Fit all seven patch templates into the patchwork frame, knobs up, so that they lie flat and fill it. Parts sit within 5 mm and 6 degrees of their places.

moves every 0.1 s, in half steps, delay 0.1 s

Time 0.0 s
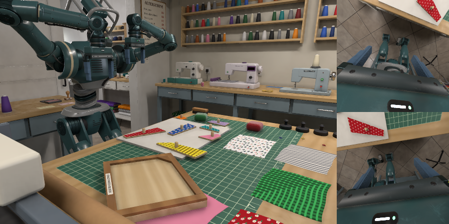C514 R427525497500600500446500416110e355460476 L453512571500600500445500416110e501482625

hold
B501500503
B503498512
B505496524
B508495535
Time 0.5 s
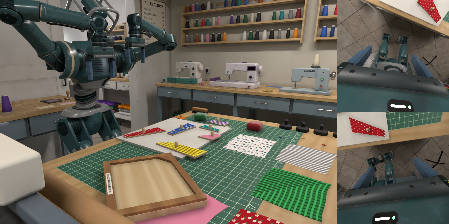C514 R429525497500600500448500415110e357460475 L454512572500600500447500415110e500482626

B511494545
B513493555
B514491563
B516490569
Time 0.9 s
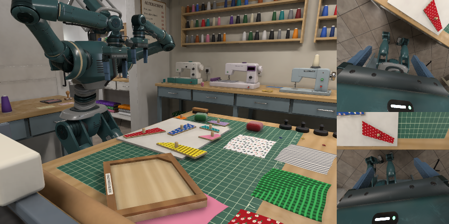C514 R446525499500600500461500408110e375460468 L460512577500600500460500408110e497482636

B517490573
B518491576
B518490577
B518490575
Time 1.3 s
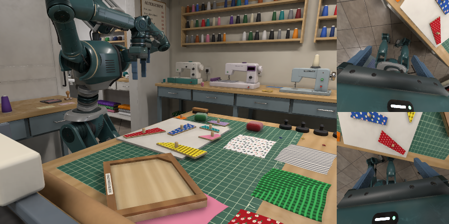C514 R470525508500600500483500402110e408460461 L466512587500600500482500402110e489482652

B517490571
B516491566
B514492560
B512494552
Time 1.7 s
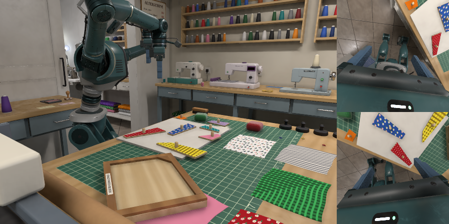C514 R491525520500600500504500400110e441460462 L470512596500600500504500400110e478482666

B509495543
B507495532
B505497520
B502499508
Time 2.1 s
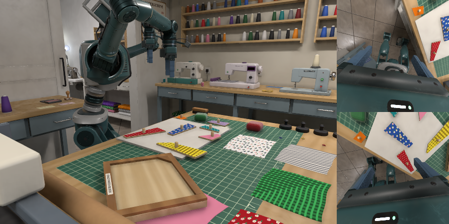C514 R501525530500600500516500401110e460460466 L471512602500600500516500401110e470482673

hold
hold
hold
hold
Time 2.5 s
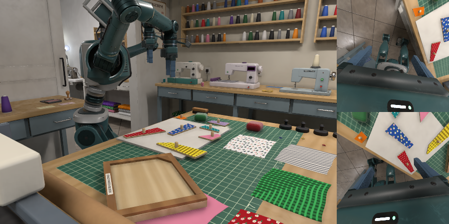C514 R501525530500600500517500401110e462460467 L470512603500600500516500401110e469482674

hold
hold
hold
R500500497
R503498492500504500500
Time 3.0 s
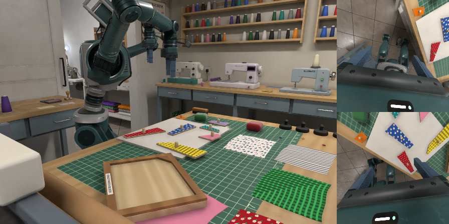C514 R501525530500600500517500401110e462460466 L471512603500600500516500401110e469482674

R505498482500510497500
R509496471499516496500e481504485
R512496462499520496500e474502483
R513496454502524496500e470510476
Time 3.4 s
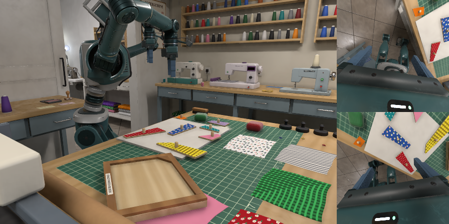C514 R503524525502600500508500400110e460461464 L471512603500600500516500401110e469482674

R512496447502528496500e465518470
R511500440503532495500e461522468
R508502437503536495500e461528465
R505506434504538496500e461536465
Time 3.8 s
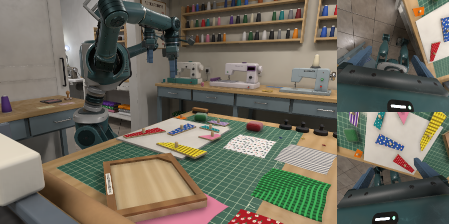C514 R505524513506600501485502401110e452465458 L471512603500600500516500401110e469482674

R502514436506538498500e462542467
R501520441507540499500e465550467
R497526446508538500500e471554470
R497534454510536505500
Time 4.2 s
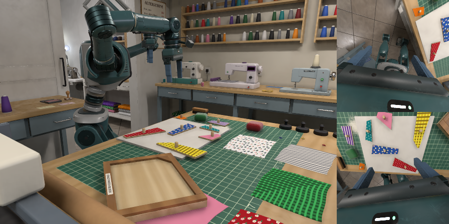C514 R505527499508600505457508410110e444475450 L471512603500600500516500401110e469482674

R498540464511534506500
R500546479511530506500e497570481
R500548492509526508500e505574485
R503548503507524507500e516572491
